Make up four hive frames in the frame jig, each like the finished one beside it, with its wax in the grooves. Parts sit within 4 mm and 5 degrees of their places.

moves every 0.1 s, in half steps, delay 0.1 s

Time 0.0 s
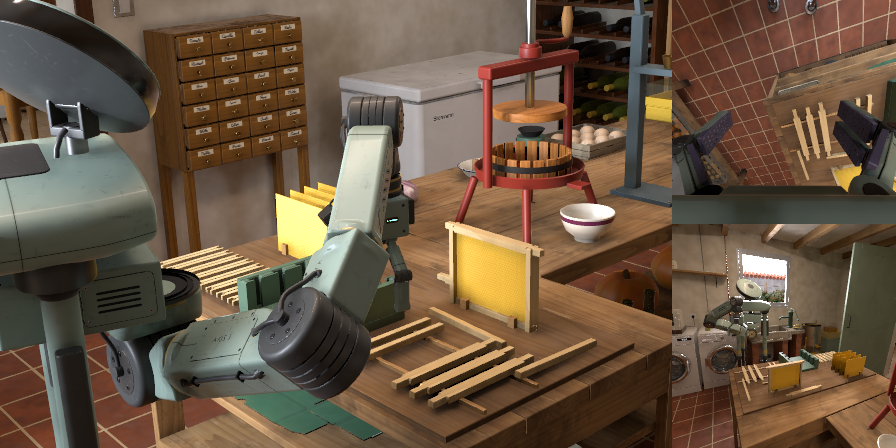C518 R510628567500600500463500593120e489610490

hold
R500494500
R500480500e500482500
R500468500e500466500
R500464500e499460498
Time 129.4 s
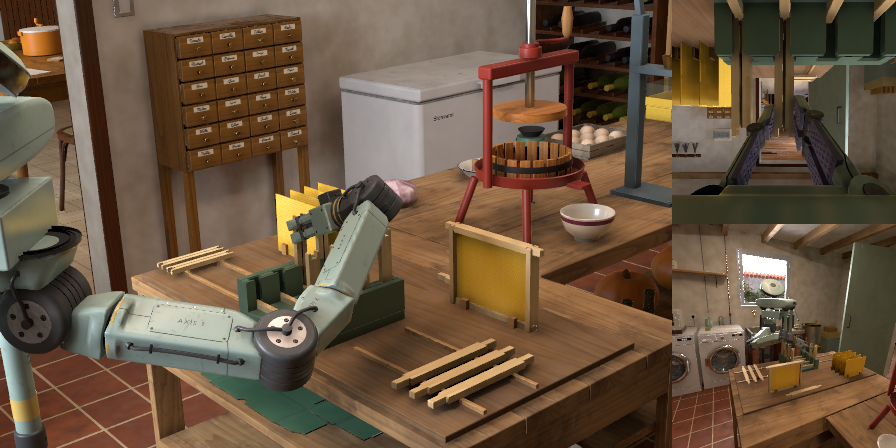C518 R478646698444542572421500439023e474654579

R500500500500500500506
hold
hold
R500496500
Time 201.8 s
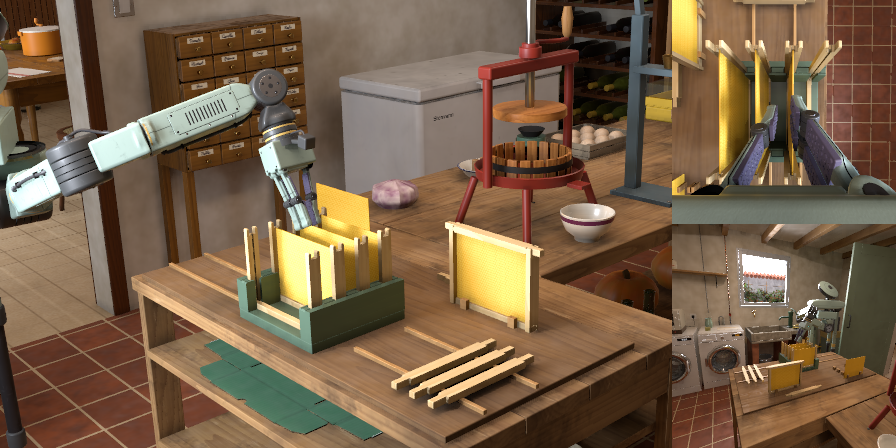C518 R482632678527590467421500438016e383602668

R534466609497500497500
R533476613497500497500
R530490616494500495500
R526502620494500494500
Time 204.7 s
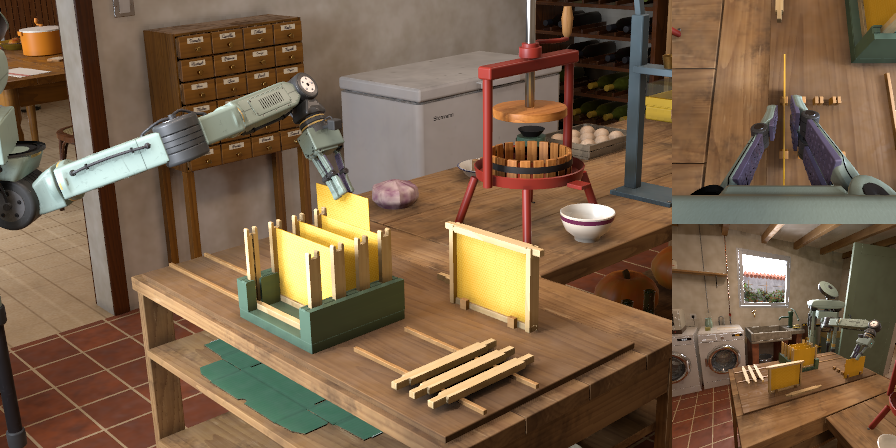C518 R498651775537582456422502438016e418609733

R500534500
R500522500
R500512500
hold
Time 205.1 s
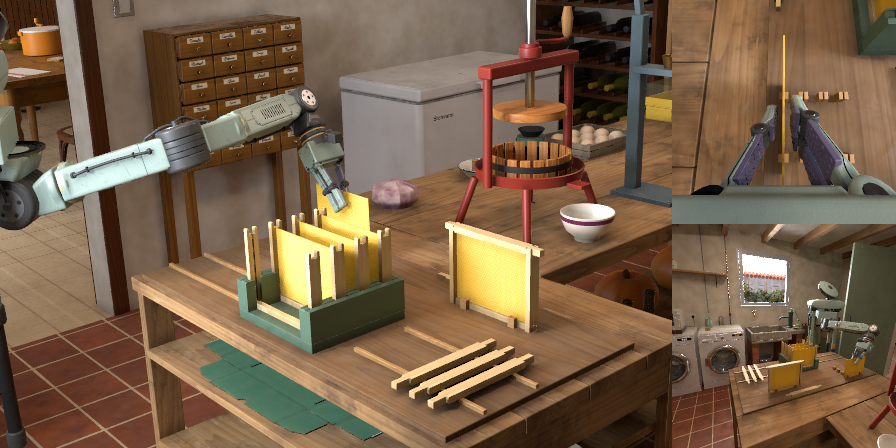C518 R498657775537582456422502438016e419611732

hold
R500500500500500500484
hold
hold
hold
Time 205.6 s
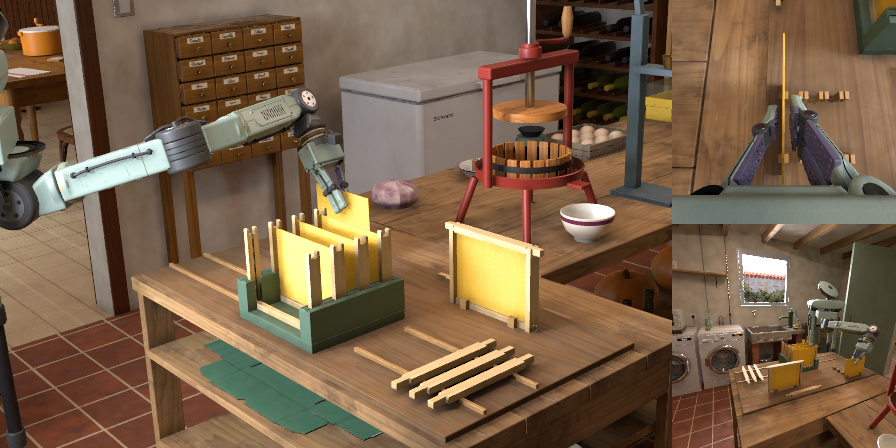C518 R498657775537582456422502438007e419611732

hold
hold
hold
hold
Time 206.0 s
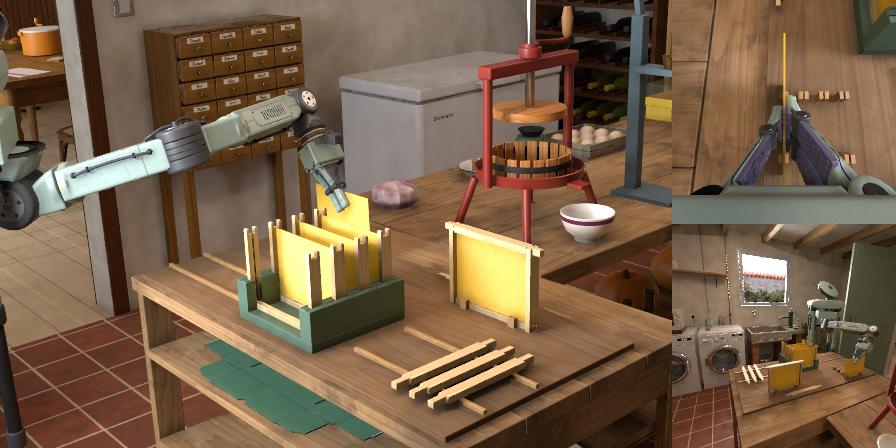C518 R498657775537582456422502438001e419611732

R499486498
R499470498
R499448498
R498434494
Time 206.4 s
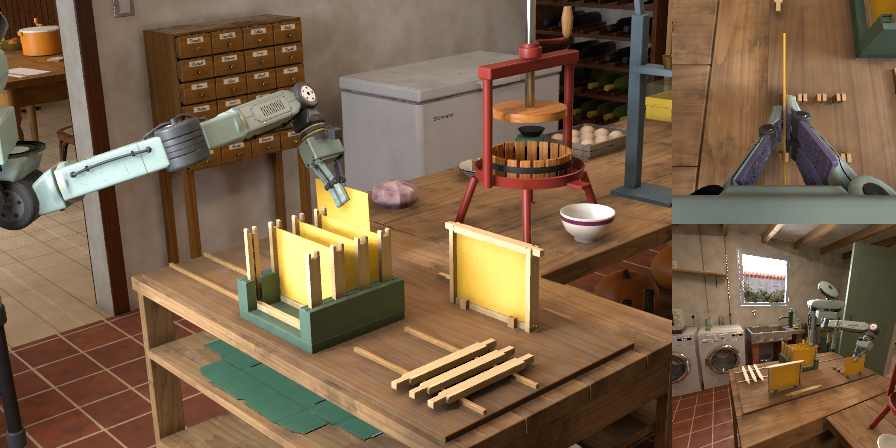C518 R498651775537582456421502438001e418608733

R496420474
R493416450
R495418428
R499426415
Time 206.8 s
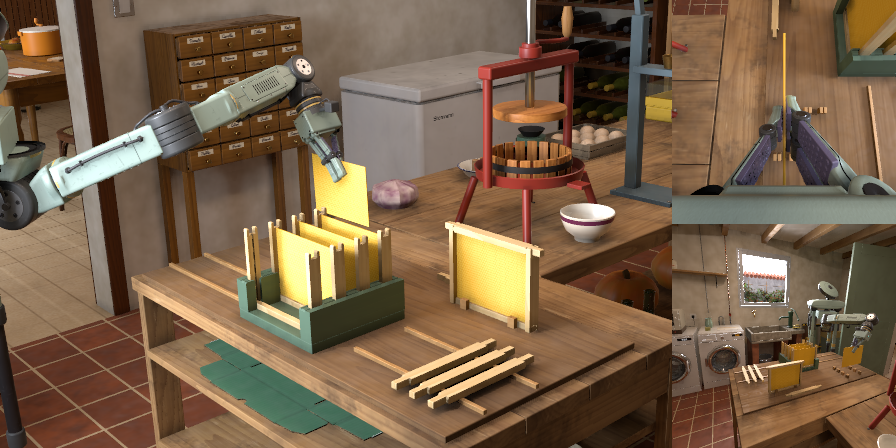C518 R497634765537582456422502438001e414600726

R500432404
R498436398
R497442394499500502500
R497448388
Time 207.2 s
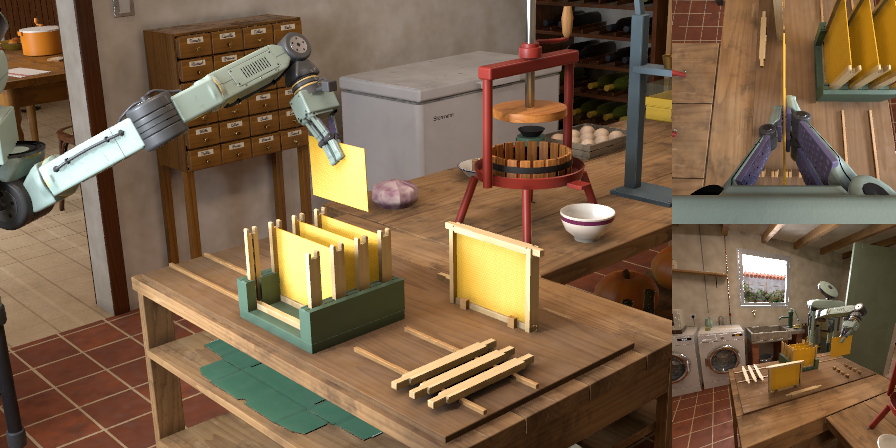C518 R496620744537582456422502438001e408592713

R496454386
R494458387
R493462387
R492466385498500501500
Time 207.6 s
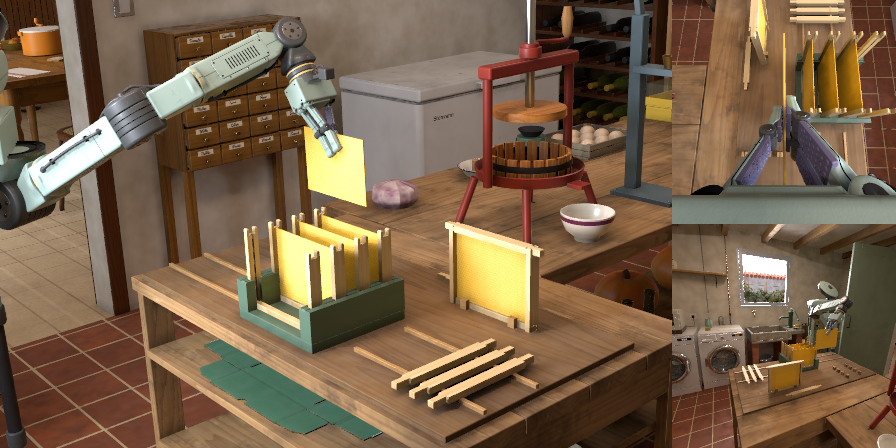C518 R495611722536582456422501438001e403589702

R489468384
R487470383e470508444
R479470383e472518442
R471476385498502501500e463510442
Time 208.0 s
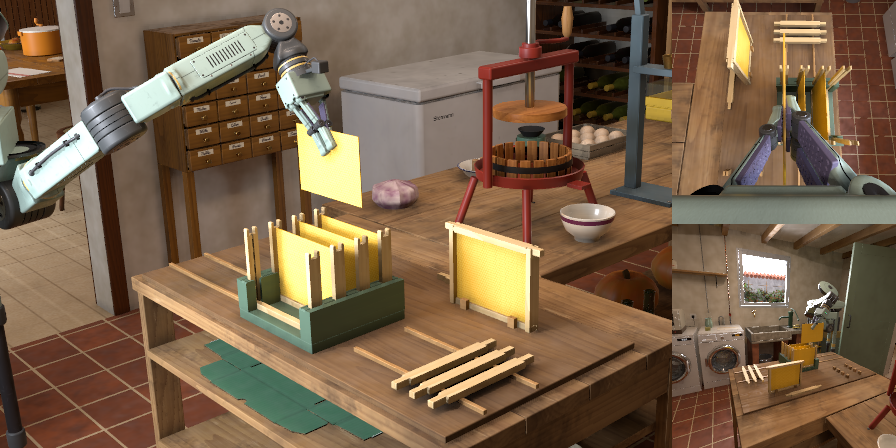C518 R491604694536582456422501437001e394589687

R456480392e450500440
R442486399
R430498409498500501500
R426510422
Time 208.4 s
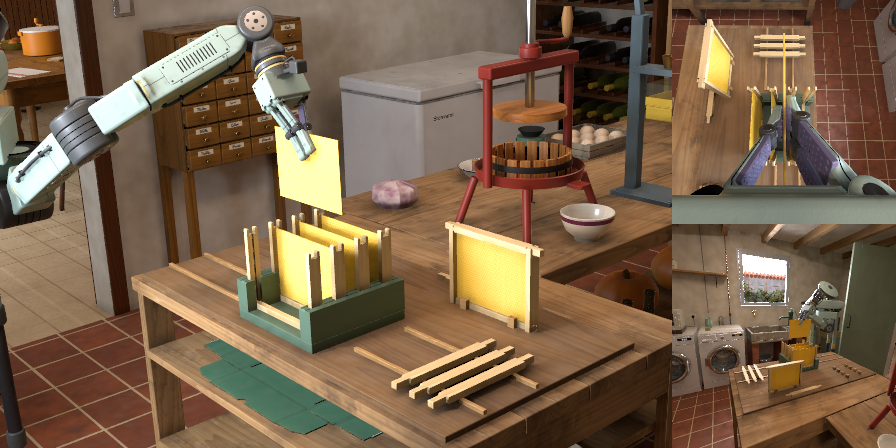C518 R482601674536581454422500438001e385589677

R440528449
R458540471
R479540487
R494530495
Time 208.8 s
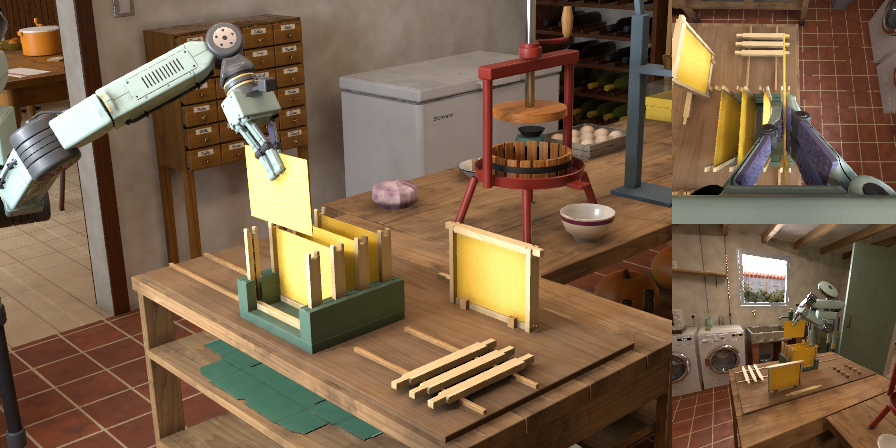C518 R470608664536581454422499438001e369593663

R500520500
R502510499
hold
R500500500
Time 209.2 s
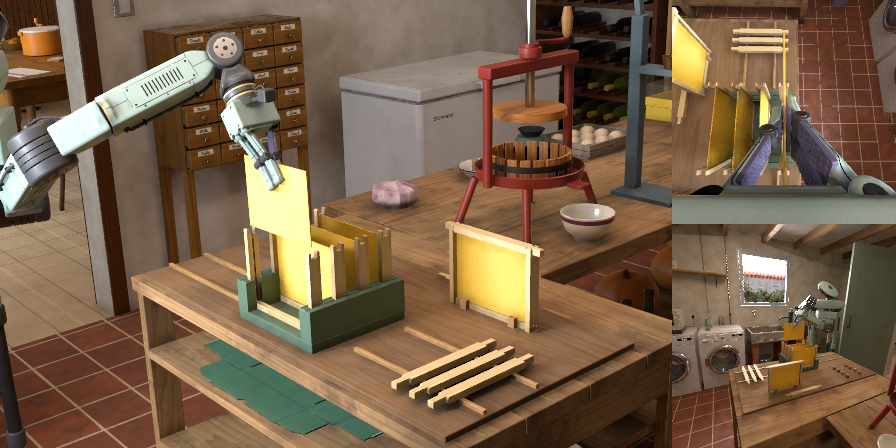C518 R470611664536581454422499438001e369594663

hold
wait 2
R499504498
R499508498502500501500
R501510498
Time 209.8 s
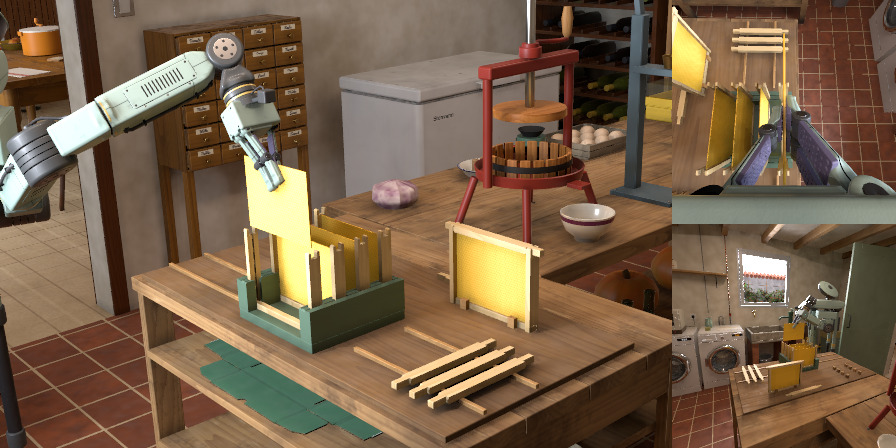C518 R470611664536581454422499438001e369594663

R501510498
R500510500
R500510500
R500510500
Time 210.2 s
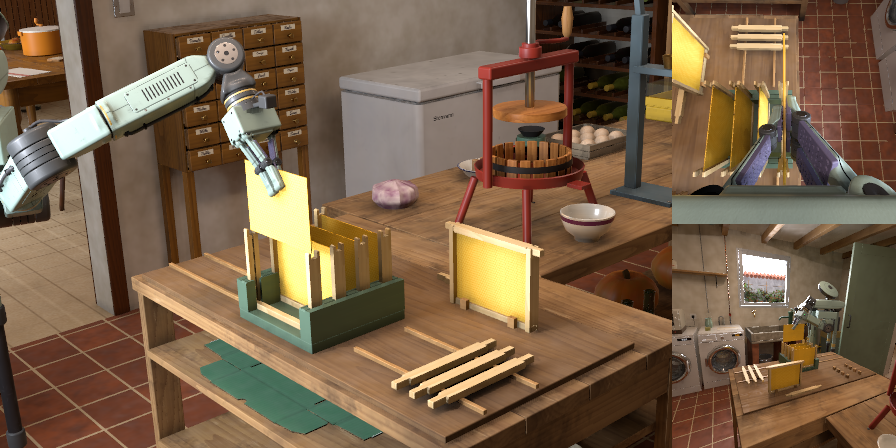C518 R470614664535582455422500438001e369596662

R499510498
R500508500
R500506500
R498504501
